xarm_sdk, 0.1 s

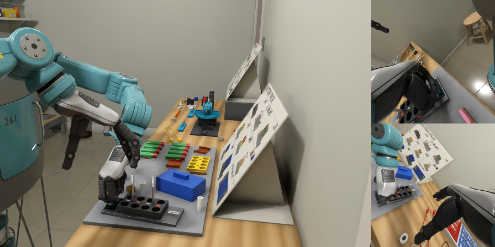R 436 -264 197, 0 0 -100, 97 25 0, 96, tips 15 -12 123, 21 106 124, 4 106 125. L 416 -114 26, 0 -1 -100, 24 97 -1, 0, tips 17 -38 105, 20 -50 105, 7 -45 64. Camera 611 -827 442, -3 96 -28, 100 4 2
right.set_servo_cartesian([436.1, -264.5, 197.3, 179.7, 0.1, 104.4])
right.set_gripper_position(850)
right.move_thumb(15.0, -12.0, 123.1)
right.move_index(21.2, 105.6, 124.2)
right.move_middle(4.1, 106.3, 125.3)
left.set_servo_cartesian([415.9, -114.2, 25.6, -179.3, 0.0, 166.0])
left.set_gripper_position(0)
left.move_thumb(17.2, -37.6, 104.8)
left.move_index(20.3, -49.6, 104.8)
left.move_middle(6.6, -44.6, 64.0)

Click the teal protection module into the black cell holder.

right.set_servo_cartesian([437.1, -265.3, 196.4, 179.8, 0.0, 104.4])
left.set_servo_cartesian([416.8, -112.7, 8.7, -180.0, -0.2, 166.0])
left.move_thumb(17.4, -38.0, 104.8)
left.move_index(20.1, -52.2, 107.0)
left.move_middle(6.6, -43.8, 66.6)
